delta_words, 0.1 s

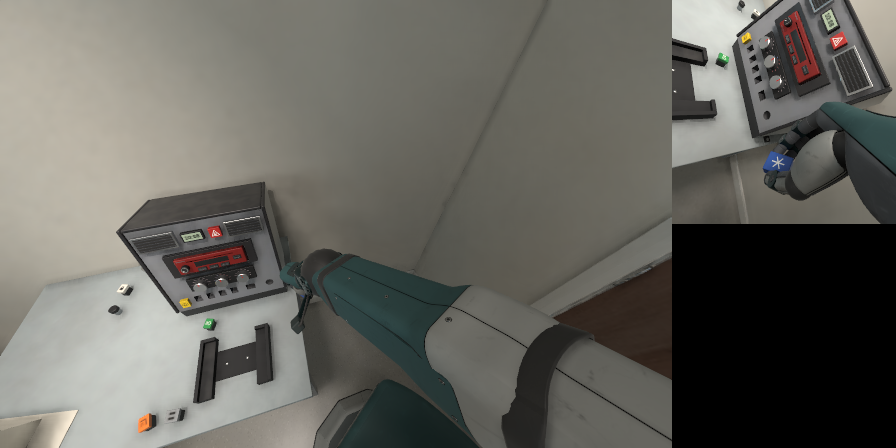R -81 535 255, 17 98 6, -78 9 62, 18, tips 14 30 124, 21 64 125, 4 64 125. Base. Head 42 48. Camera 790, 0 74 67, 100 0 0

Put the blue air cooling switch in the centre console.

R left 55 down 23 away 6 tipaway 5 ccw 9 close 15t503519494i499487495m500495498 B500500500
